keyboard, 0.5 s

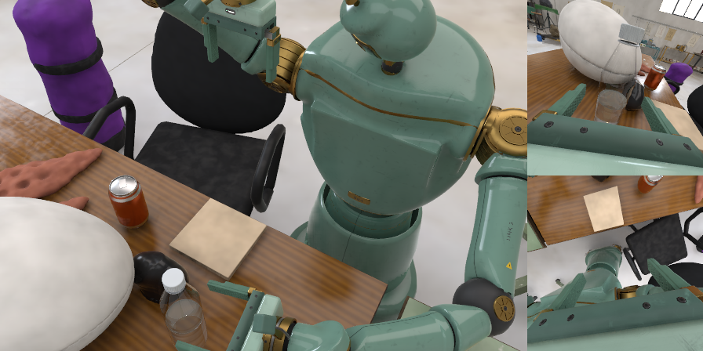R -37 433 666, 0 100 0, -86 0 52, 110. L -97 669 312, -92 18 36, 36 0 93, 99. Camera 786, 0 73 68, 100 0 0

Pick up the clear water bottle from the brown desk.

L> a43 f4 w16 x11
